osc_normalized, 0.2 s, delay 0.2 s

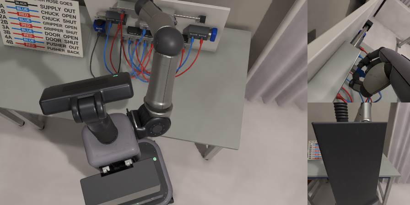R 486 -343 1071, 32 -4 -95, -51 -85 -14, 1, tips 14 29 90, 15 48 92, 5 38 53, -9 36 47. Base. Camera -205 -97 2281, 29 -7 -95, -29 -96 -2

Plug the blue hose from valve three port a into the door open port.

[0.000, 0.000, 0.000, 0.000, 0.000, 0.000, 0.87, -0.003, -0.030, 0.007, -0.007, 0.031, 0.008, 0.000, 0.000, 0.000, 0.000, 0.000, 0.000, -0.002, 0.001, 0.000]
